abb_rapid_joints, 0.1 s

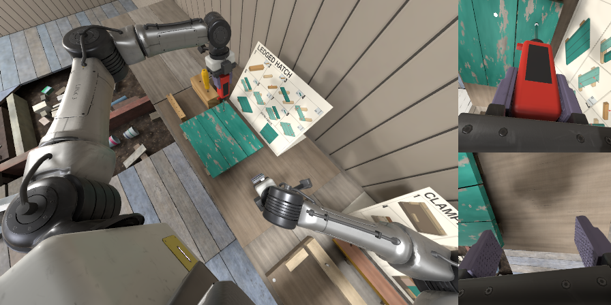R joints 79 23 -98 134 56 -83 -51, 338 -4 192, 25 19 -95, -24 -94 -25, 94. L joints 90 58 -93 86 98 -85 103, 562 385 253, -5 -14 -99, 97 -25 -1, 42. Torso joints 348. Base. Head 41 68. Camera 204 39 713, 29 25 -93, 66 -75 0
T_ROB_R: MoveAbsJ [79.3,22.8,-98.3,134.3,56.5,-83.5,-50.5], vmax, fine, tool0;
T_ROB_R: g_MoveTo 93.7;
T_ROB_L: MoveAbsJ [89.7,57.5,-93.3,85.8,98.5,-85.1,103.2], vmax, fine, tool0;
T_ROB_L: g_MoveTo 41.8;
Set_torso [348.2];
Set_base [0.0,0.0,0.0];
Set_head [41.2,67.8];

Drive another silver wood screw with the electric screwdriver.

T_ROB_R: MoveAbsJ [79.4,23.0,-98.3,134.7,56.6,-83.6,-50.4], vmax, fine, tool0;
T_ROB_L: MoveAbsJ [88.5,57.9,-93.7,86.8,97.6,-83.0,102.5], vmax, fine, tool0;
T_ROB_L: g_MoveTo 31.0;
Set_torso [347.3];
